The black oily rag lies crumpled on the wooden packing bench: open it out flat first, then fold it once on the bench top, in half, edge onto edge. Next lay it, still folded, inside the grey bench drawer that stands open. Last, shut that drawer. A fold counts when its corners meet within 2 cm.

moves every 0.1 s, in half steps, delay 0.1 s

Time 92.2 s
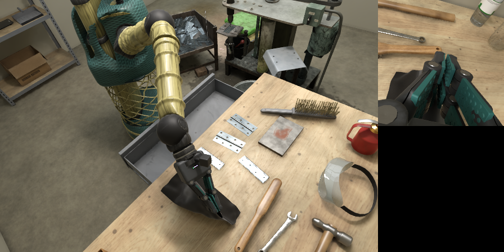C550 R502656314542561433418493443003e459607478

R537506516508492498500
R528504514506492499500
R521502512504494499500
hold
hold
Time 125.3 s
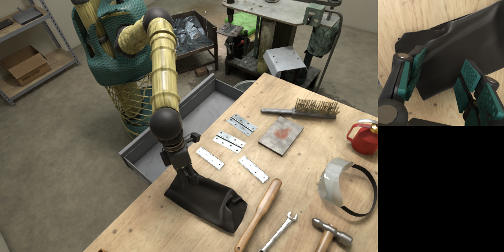C550 R479671344511598484539481410054e458605478

R483510506506466509506
R485512508506464509500
R485512506508464508500e481574435
R485512506508468508500
R489512505506470509500
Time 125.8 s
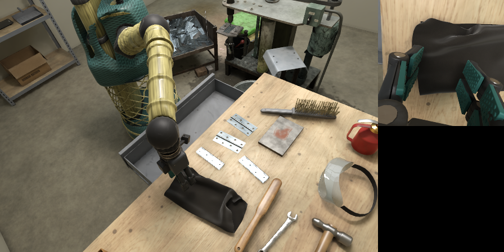C550 R474674344505600495570493429060e454609472

R491510506506472507500
R491508506503478505503
R496506507503484505503
R497502507503490503500
hold
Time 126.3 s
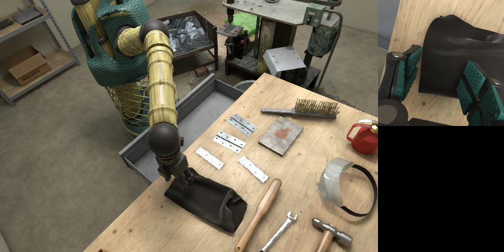C550 R471676344500600500582499443063e454610471

R502500508500498500500
hold
hold
hold
hold
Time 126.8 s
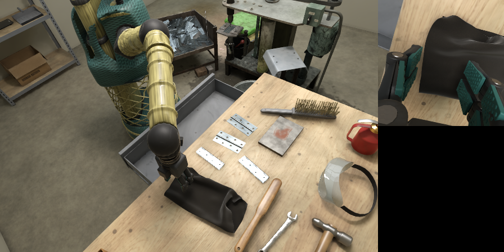C550 R471676344500600500583500444063e454610471

hold
hold
R501508506
R501512506500500502500
R501514506
R501514506
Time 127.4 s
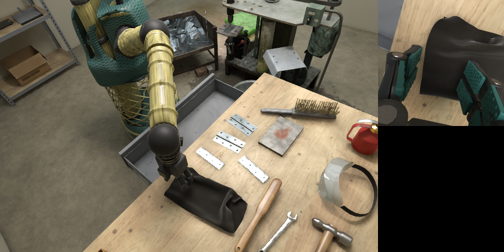C550 R471678345500600500582500443063e454610471

R501514506
R501514506
R502512508
R502512508
R501512506
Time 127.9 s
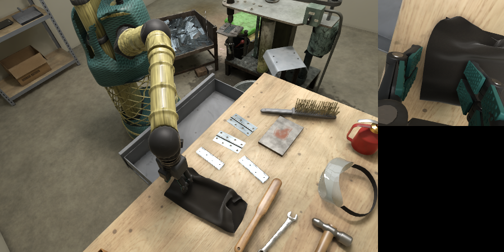C550 R470680345500600500582500443063e455610472

R501514506
R501514506
R503514505
R503514503
R503514503
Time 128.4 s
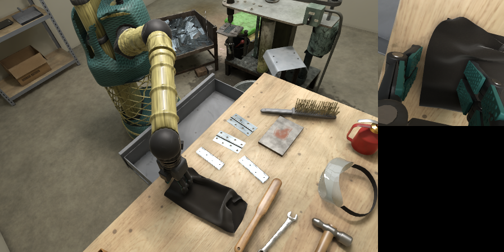C550 R470684346500600500582500443063e456611472

R496496509
R496496507500500500500
hold
hold
hold
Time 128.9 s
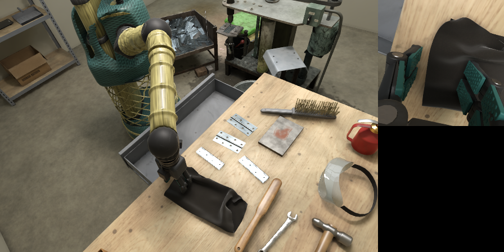C550 R469683346500600500582500443063e456611472

hold
hold
R503504505
R501506506500500500491
R501504504
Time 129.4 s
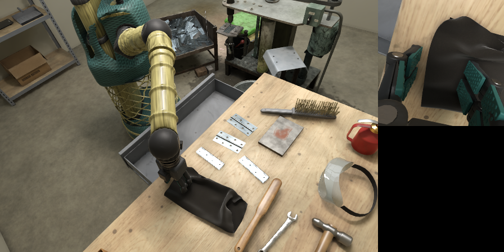C550 R469684346500600500582500443063e456611472

R501504504500500500480
R501506506
R503508505500500502490
R502508501
R500508500500500500490
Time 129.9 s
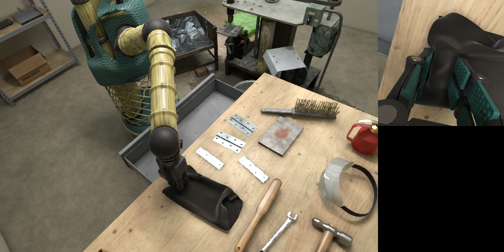C550 R470683347500600499582500443033e456611472

R500508500502500500490
R500508502502500501490
R500508502500500502490
R500508498500500500493
R500508500500500500493
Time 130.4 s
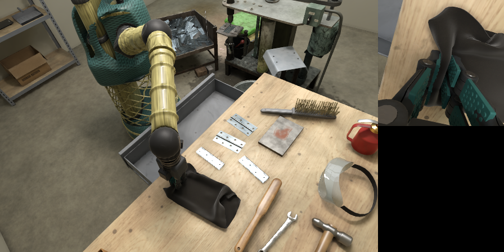C550 R470684346500600499582500443006e455613470

hold
hold
hold
R500494500
R501480498502498500500
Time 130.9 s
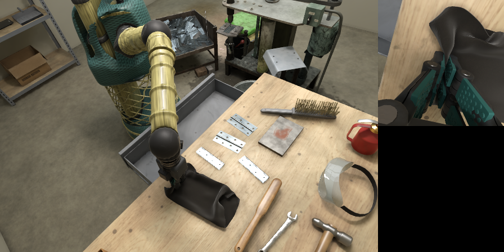C550 R470683346499600499582500443004e455614469

R501466496
R501460498
R504462501
R503468505
R500480508
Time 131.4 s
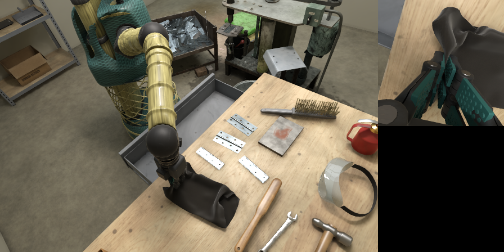C550 R470676343500600501583501444004e453613469

R501490512
hold
hold
hold
hold
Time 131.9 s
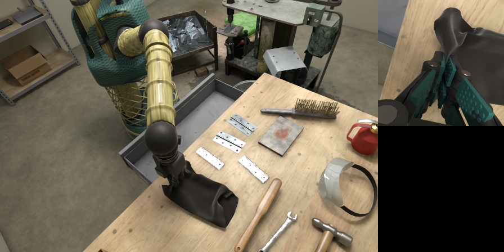C550 R470673344500600500583500444004e453609471

hold
hold
R504494501500504500500
R504482499500510500500
R504470499502514500500
R503460503502518500500
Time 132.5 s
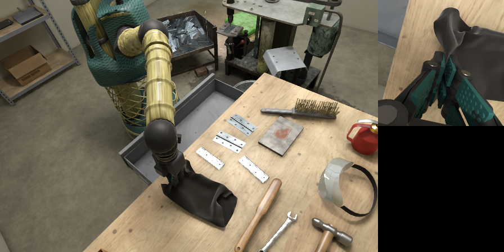C550 R470670344500600500579500439004e452610470

R496450511500524500500
R491442523498530500500
R484434539498534500500
R477432552500536502500
R473430562500536502500e480510478
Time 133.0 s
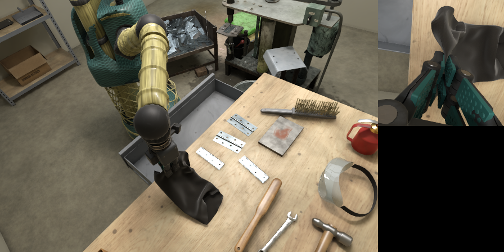C550 R466655348501600500560500420004e453600478

R473432562500538500500
R472432558500538500500
R473438553500538502500
R471448550503538503500
R469464544502536501500
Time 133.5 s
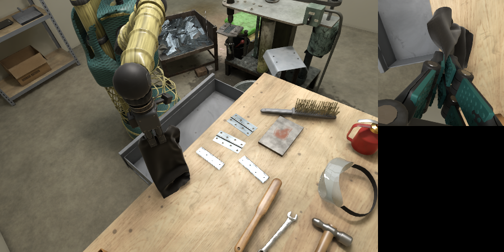C550 R458636364501600499528499404004e455588493

R470486530502536501500
R475504518502538501500
R479518507502538501500
R479526499502538501500
R477532499504538501500
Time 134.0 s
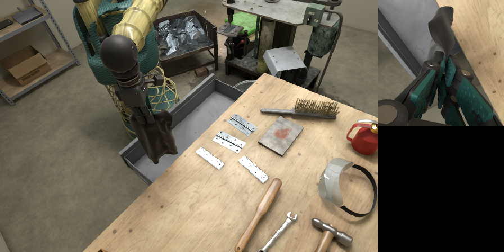C550 R451631375500600499493499400004e458590493

R478522513502538501500
R480508529498536500500
R480506538498536500500
R479504542498538500500
R480508538498538500500
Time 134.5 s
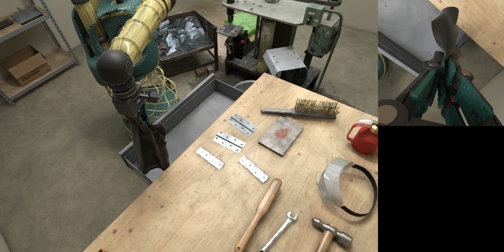C550 R445639376500600501458501409004e465590501

R484514528499536502500
R484526520500534502500
R485548514502524501500
R483572508502514500500
R489592496
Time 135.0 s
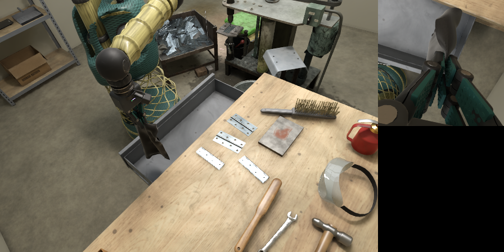C550 R440645385500600500434500425004e471596502

R495602487
R501604487
R505588503
R509576522
R517568537498500500500
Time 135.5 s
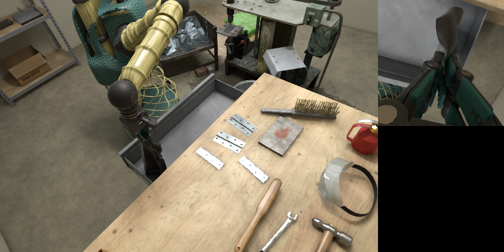C550 R440673382501600502433501426004e477603500

R525558547
R532552550e525524509
R538550551
R540550550
R541552546
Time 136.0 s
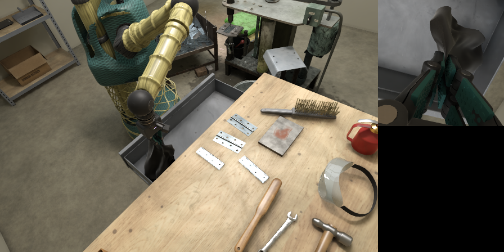C550 R447688392500600500433501426004e484606508

R540556540
R541560536
R542564531
R542560538
R540546548
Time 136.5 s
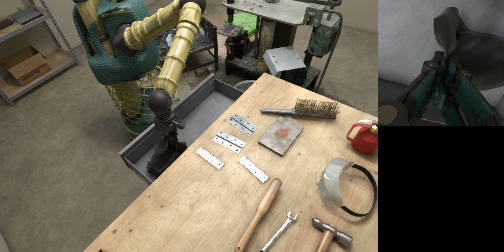C550 R460705405500600501433501426004e494613518

R536538549
R533534544
R526534533
R521534522
R515530513
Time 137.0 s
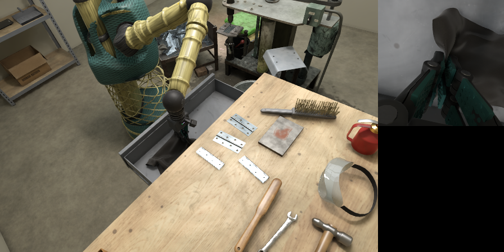C550 R469714416500600500433500426004e499616525

R512518516
hold
R501498504
hold
hold
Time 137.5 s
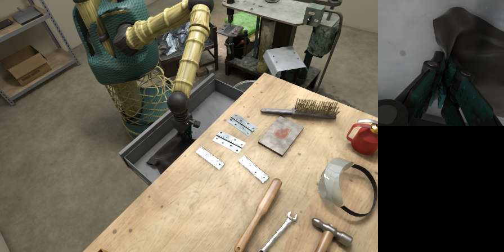C550 R471719419500600501433501426004e500618527

R500498502
hold
R500498502
R501494506
R501492506
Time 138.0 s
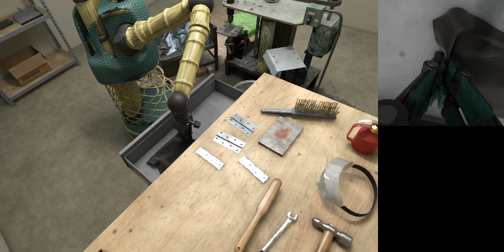C550 R472719419500600501433501426004e500618527

hold
hold
hold
R500498502
R503496505
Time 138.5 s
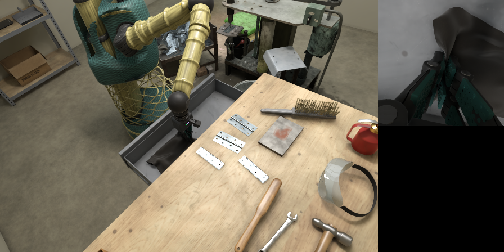C550 R472718419500600501433501426004e500618528

R509494512
R518492523
R528490532
R536490539
R539496546
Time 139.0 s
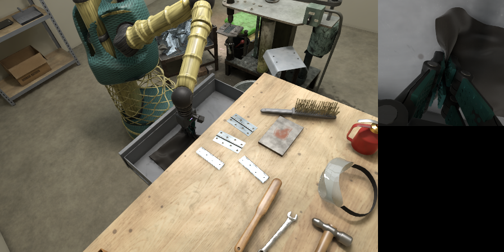C550 R478716426500600500433501426004e502617536

R540504548
R539506542
R530506534
R520504524
R512502516
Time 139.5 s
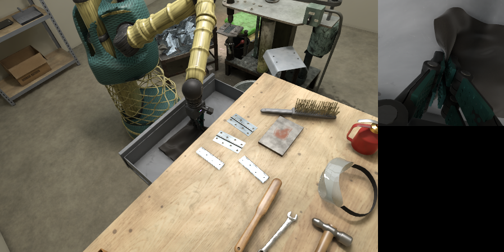C550 R487718436500600500433501426004e505618547

R506500509
R503500503
hold
hold
hold
R500496500500500500520
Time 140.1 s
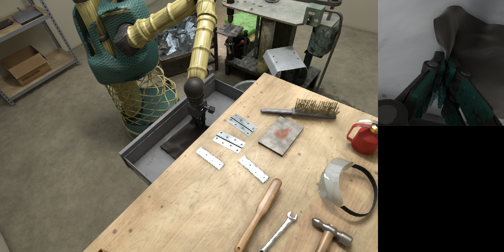C550 R488718437500600501433501426004e505618548

R500492500500500500540
R498492500500500500539
R498490500
R498484500
R496476501
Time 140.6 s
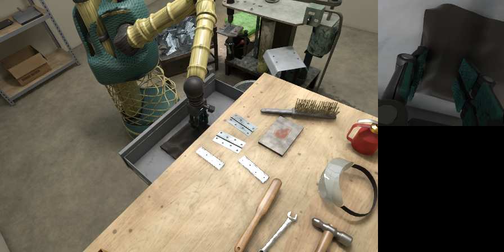C550 R488716437500600501433501426048e504617548

R493462497
R489452488498500499500
R479460462492500494500
R472474433489500486497
R467486411486500483500
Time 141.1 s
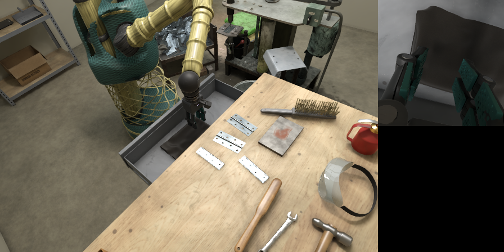C550 R483706429506600496433501426046e500611543

R466494405481500482500
R466498405479502480500
R463502410479502480497
R463508420478500476500
R465512430475500473500
